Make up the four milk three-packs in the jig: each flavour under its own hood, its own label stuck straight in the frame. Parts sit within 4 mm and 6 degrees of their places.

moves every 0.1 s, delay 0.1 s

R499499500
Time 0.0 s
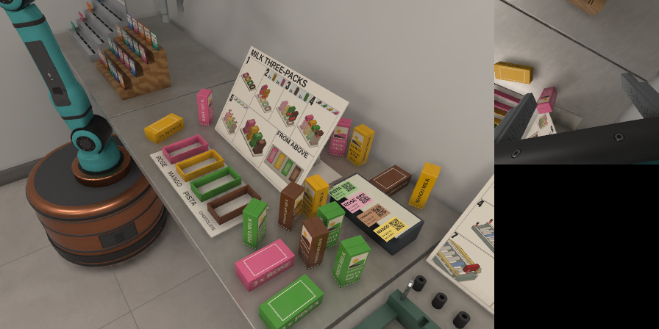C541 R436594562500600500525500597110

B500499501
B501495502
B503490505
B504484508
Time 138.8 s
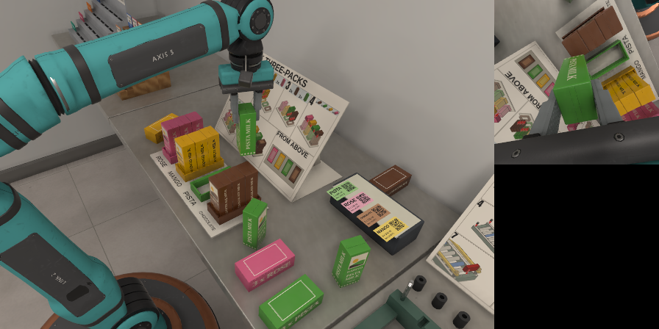C541 R496610427500600499403500474038

R472502523501478500500
R474513522501480500500
R477526520500483500500
R485537513500489501500
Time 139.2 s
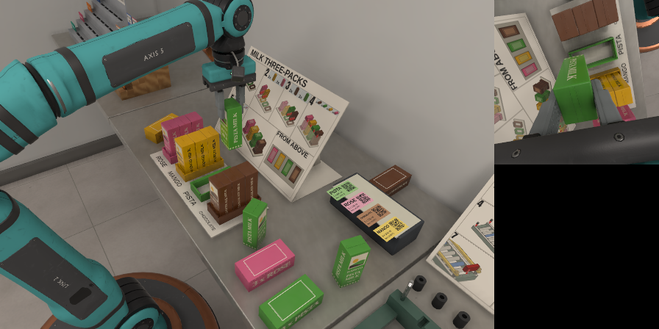C541 R487612435500600500413500451038

R492542506
R498541501
R499537500
R499532500
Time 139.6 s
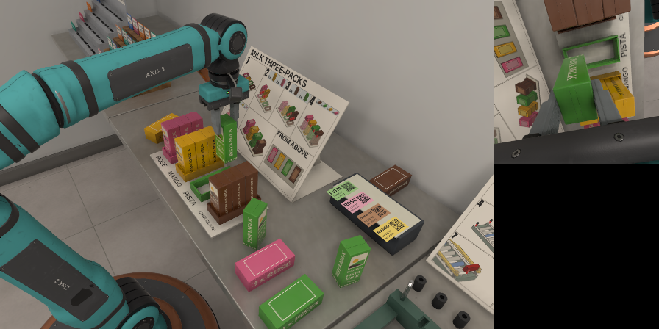C541 R485626437499600500417499445038

R499527499
R499522499
R499517499
hold
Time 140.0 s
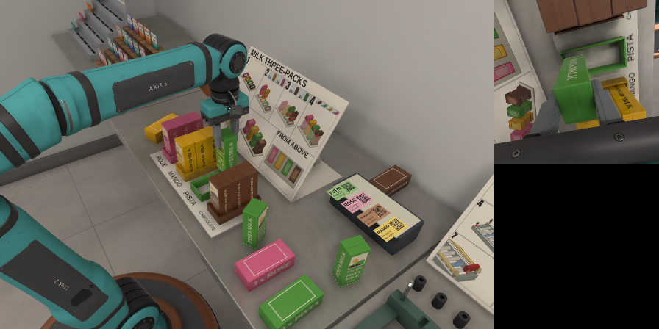C541 R485636437499600500417499445038

R499504499
hold
hold
hold
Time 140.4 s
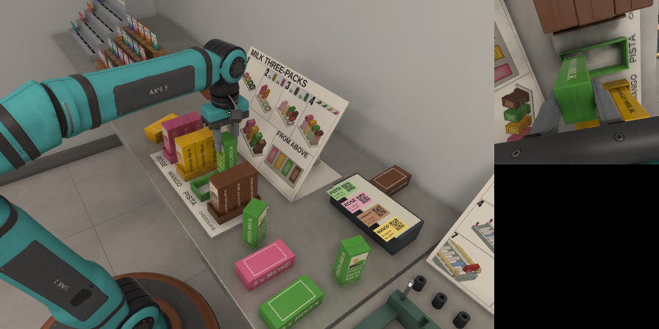C541 R485638437499600500417499445038

hold
R499501500
R499503499
R500505499500499500500
R500506498
R500506499
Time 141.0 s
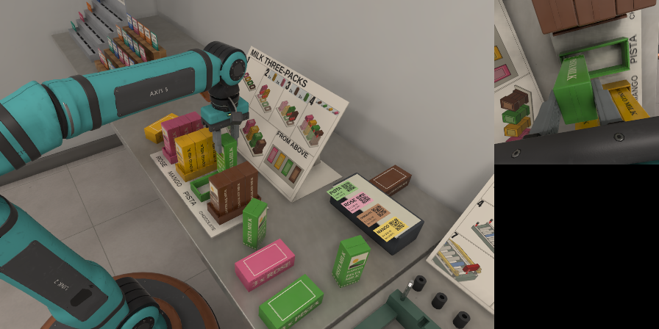C541 R485640437499600500417499444038

R499506499
R499506499
R499506499
R500506499
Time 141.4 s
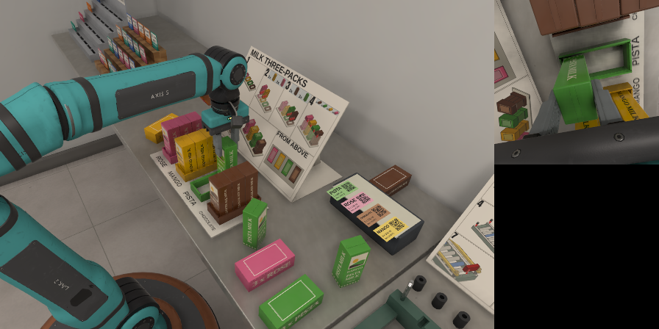C541 R485642437499600500417499444038

R500506500
R499506500
R499506500
R499506499
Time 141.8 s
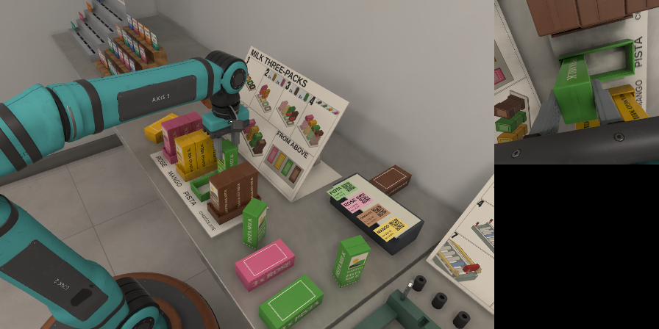C541 R485645437499600500417499444038

R499506499
R499505499
R499503500
hold
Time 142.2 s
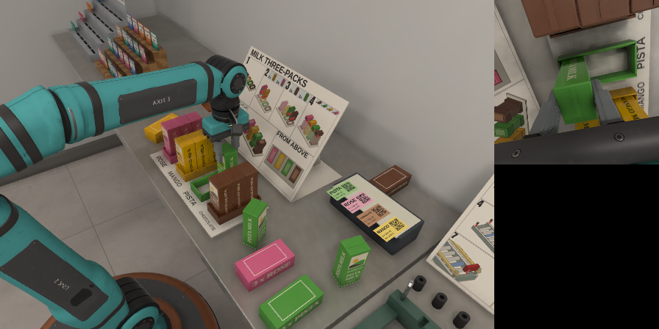C541 R485647437499600500417499444038

hold
R499498499
hold
hold
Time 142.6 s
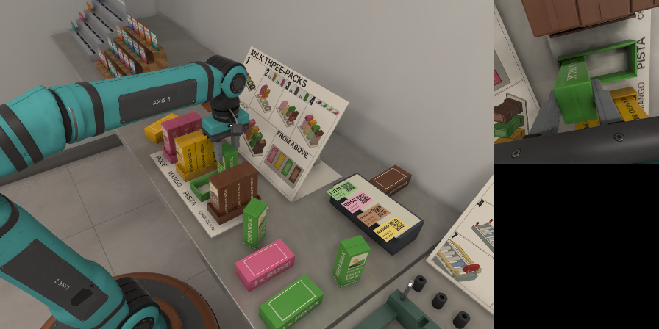C541 R485647437499600499417499444038

hold
hold
R500499500500500500528
hold
hold
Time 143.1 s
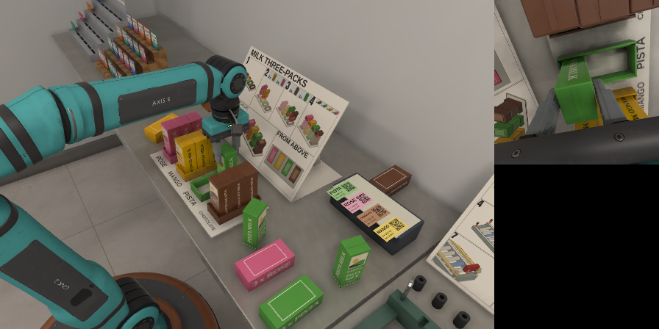C541 R485647437499600500417499444054

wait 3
R499497499
R499490500
R499481501
R500471501
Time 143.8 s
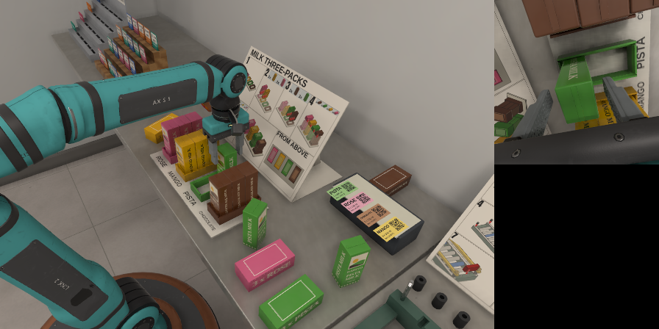C541 R485646437499600500417499444066

R503466498
R509463490500501500500
R518468480500502500500
R528478468500503499500
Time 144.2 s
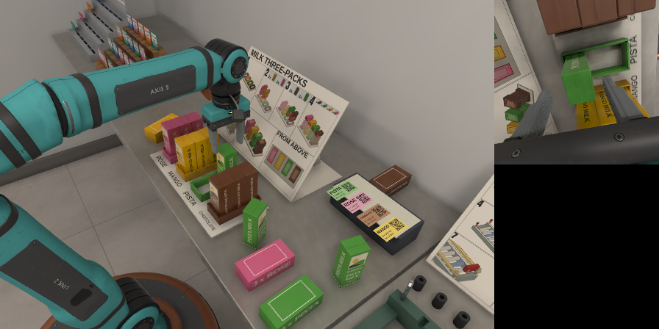C541 R486636437499600500417499444066

R535489459500504499500
R539497454500504499500
R541500452500505500500
R541501452499505500500
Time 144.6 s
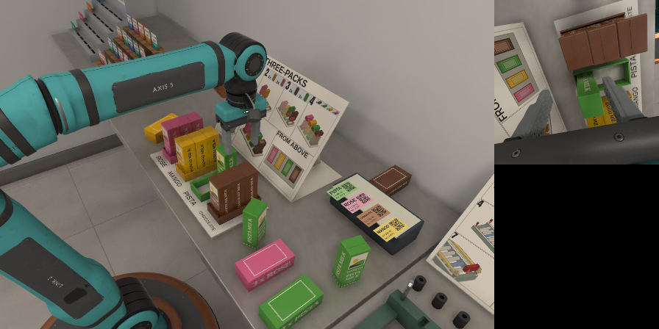C541 R496631425499600501415500447066

R542501452499505499500
R541501452499504499500
R541500451499504499500
R540501451499504499500
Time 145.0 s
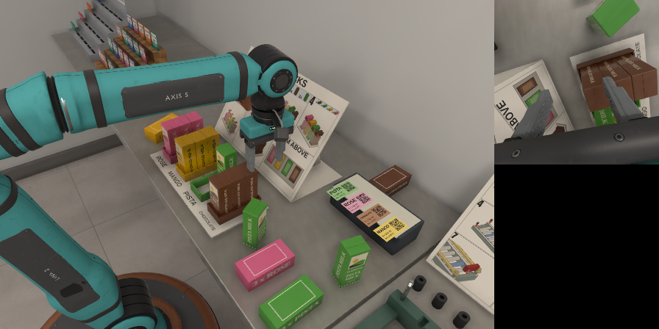C541 R510631409499600501412500452066

R540500450499504499500
R540500451499504499500
R540500451499505500500
R540501452499505500500
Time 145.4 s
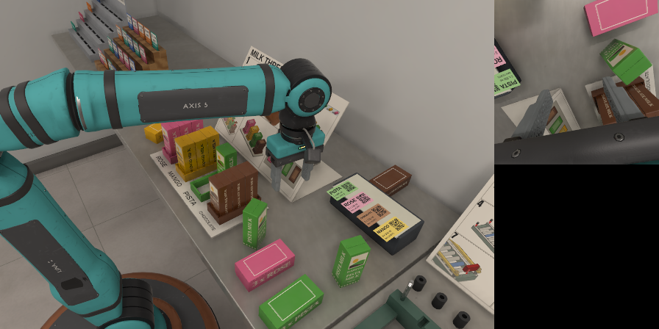C541 R524631393500600501410500456066

R540501452499505500500
R539501452499504499500
R539501453499504499500
R537503456499504499500
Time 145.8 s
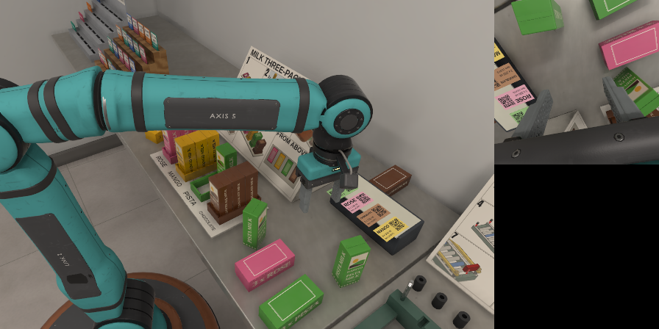C541 R538632377499600501408500461066

R533508462499504499500
R526518470
R518527479499502500500
R510532488
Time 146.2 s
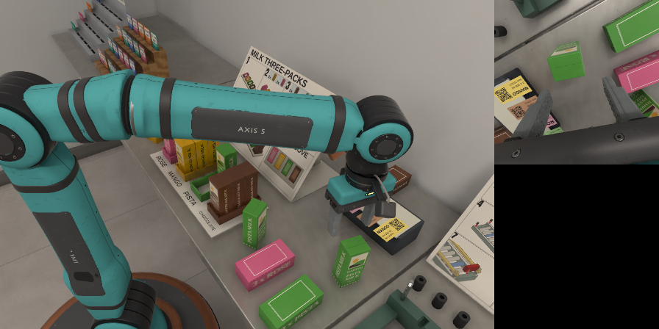C541 R549634364500600501406500465066

R504531496
R500527499
R498522500
R498517500
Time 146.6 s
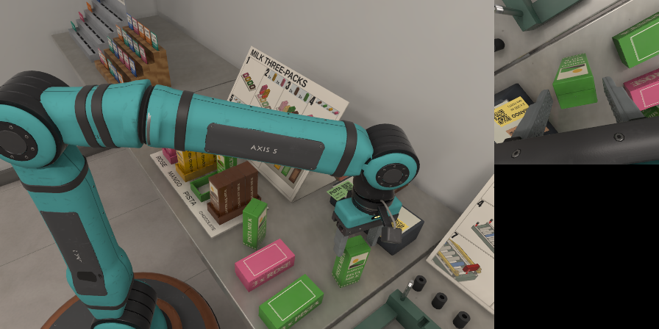C541 R552645361499600500406500466066

R499511501
R499506501
hold
hold
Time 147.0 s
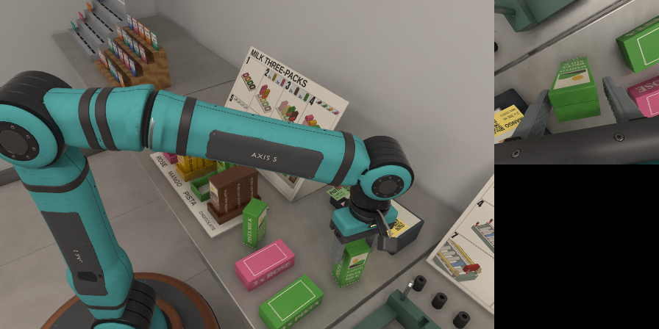C541 R552650361500600500406500466066

hold
R499498500500500499496
hold
R499498500500500500496
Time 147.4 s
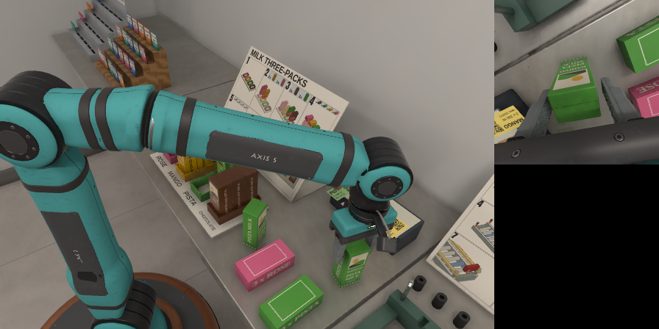C541 R552650361500600500406500466062

hold
R499499500500500500496
hold
R498499500500500500496
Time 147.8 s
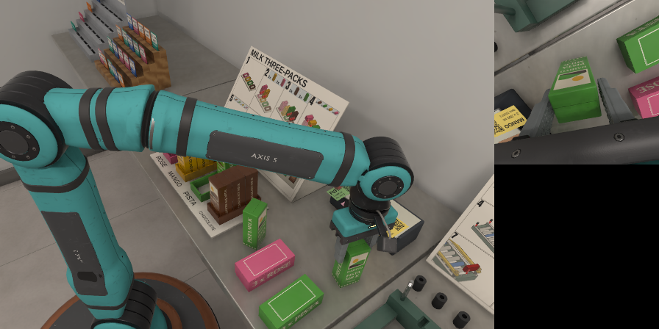C541 R552650361500600500406500466054

hold
R499499500500500500496
hold
R499499500500500500496
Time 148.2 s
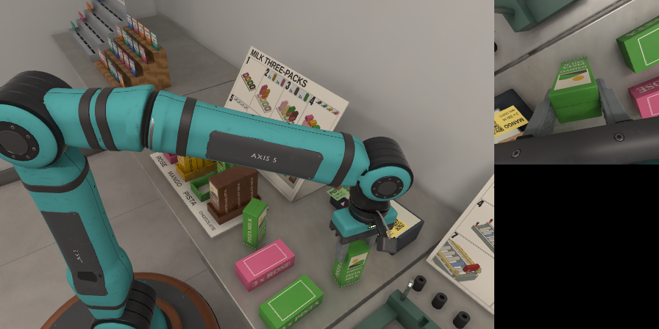C541 R552650361500600500406500466048

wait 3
R499490500
R499480501
R499468500
R499460500
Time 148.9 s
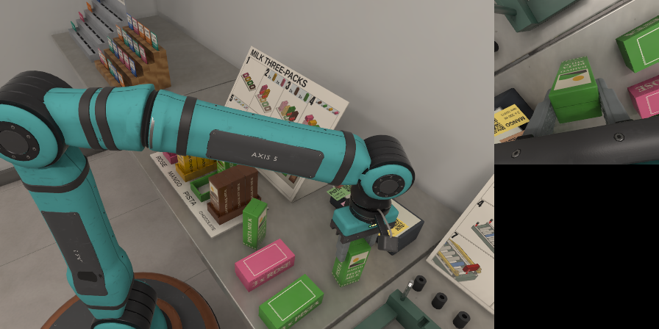C541 R552648361499600500406500466048

R500451499
R499445500
R497440503499502499500
R491439508499504499500
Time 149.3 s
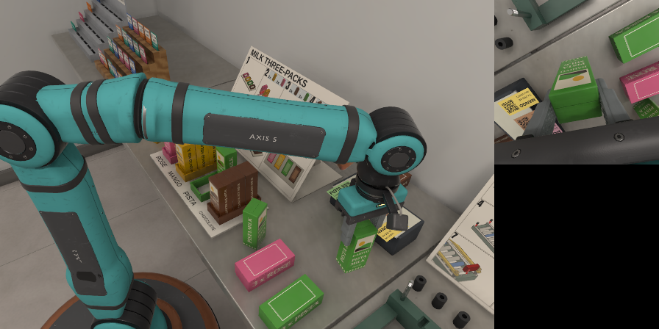C541 R552634361500600500406500466048

R481445517500509500500
R469455526500514500500
R458470535500518500500
R451481540500521500500
